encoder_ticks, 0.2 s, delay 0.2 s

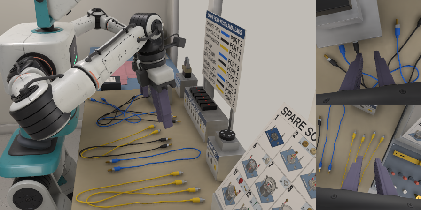R joints 119 75 -91 114 103 -101 27, 404 -349 1102, 19 5 -98, 25 -97 0, 27. L joints 104 61 -111 117 88 -78 70, 420 280 913, 8 2 -100, 25 -97 0, 26. Torso joints 369. Base. Camera 270 -1066 1497, 14 89 -43, 99 -15 1
3398,2899,1018,3347,3220,897,2354,27,3232,2742,784,3379,3048,1165,2841,26,369,0,0,2048

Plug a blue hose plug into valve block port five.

3398,2899,1018,3347,3221,897,2355,27,3211,2570,804,3268,3081,1184,2860,27,369,0,0,2048
